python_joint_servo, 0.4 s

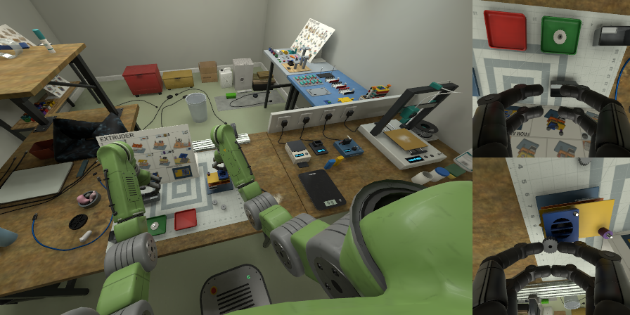R joints -11 22 16 76 126 136 59, 596 -113 110, 14 -3 -99, 19 98 0, 18, tips 18 -18 131, 18 16 131, -18 6 127, -18 -8 127. L joints 6 3 52 60 116 153 18, 538 249 138, 0 0 -100, 2 100 0, 22, tips 18 19 131, 18 -19 130, -18 -19 130, -18 18 130. Torso joints 846. Base. Camera 107 -22 787, 60 -19 -78, -29 -96 0
right.servo_j([-0.187, 0.378, 0.288, 1.333, 2.199, 2.371, 1.036])
right.gripper.move(0.018)
right.move_thumb(0.018, -0.018, 0.131)
right.move_index(0.018, 0.016, 0.131)
right.move_middle(-0.018, 0.006, 0.127)
right.move_ring(-0.018, -0.008, 0.127)
left.servo_j([0.111, 0.049, 0.900, 1.056, 2.018, 2.670, 0.321])
left.gripper.move(0.022)
left.move_thumb(0.018, 0.019, 0.131)
left.move_index(0.018, -0.019, 0.130)
left.move_middle(-0.018, -0.019, 0.130)
left.move_ring(-0.018, 0.018, 0.130)
torso.move(0.846)
base.move(0.000, 0.000, 0.000)

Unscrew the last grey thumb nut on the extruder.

right.servo_j([-0.147, 0.345, 0.378, 1.252, 2.361, 2.356, 0.072])
right.gripper.move(0.003)
right.move_thumb(0.018, -0.014, 0.129)
right.move_index(0.018, 0.010, 0.129)
right.move_middle(-0.018, 0.010, 0.129)
right.move_ring(-0.018, -0.011, 0.129)
left.servo_j([0.111, 0.054, 0.895, 1.054, 2.020, 2.667, 0.324])
left.move_thumb(0.018, 0.019, 0.130)
left.move_ring(-0.018, 0.019, 0.130)
